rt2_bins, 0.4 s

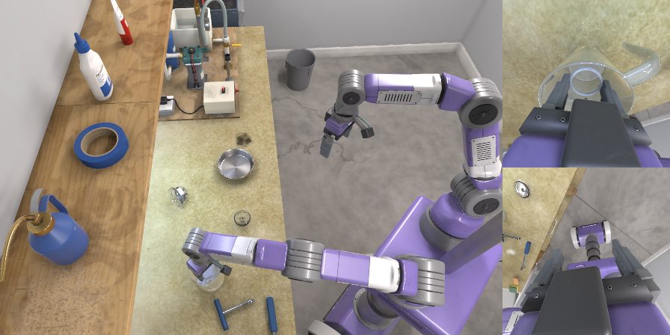R 429 1 390, 0 0 -100, 0 -100 0, 94. L 529 488 98, -1 0 -100, 0 -100 0, 59. Camera 171 644 1245, 38 -40 -84, -74 -67 -1

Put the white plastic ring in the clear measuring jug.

0 128 128 128 128 128 128 0 128 128 115 128 128 128 53
